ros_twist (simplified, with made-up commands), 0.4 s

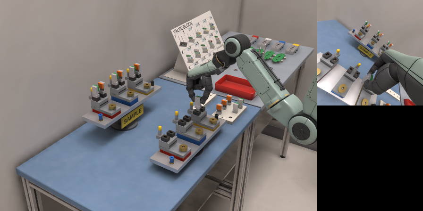R 520 -171 1064, 0 -1 -100, 97 -24 0, 7, tips 19 38 148, 21 73 150, 8 54 76, -14 52 67. Base. Camera 228 1074 1763, 29 -82 -50, -94 -34 0

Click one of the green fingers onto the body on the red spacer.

twist: {linear: {x: 0.106, y: 0.239, z: 0.003}, angular: {x: 0.00, y: 0.00, z: 0.00}}
gripper: {position: 0.000}
thumb: {thumb_x: 0.000, thumb_y: 0.000, thumb_z: 0.000}
index: {index_x: 0.000, index_y: 0.000, index_z: 0.000}
middle: {middle_x: 0.000, middle_y: 0.000, middle_z: 0.000}
ring: {ring_x: 0.000, ring_y: 0.000, ring_z: 0.000}
cmd_vel: {linear: {x: 0.000, y: 0.000}, angular: {z: 0.000}}
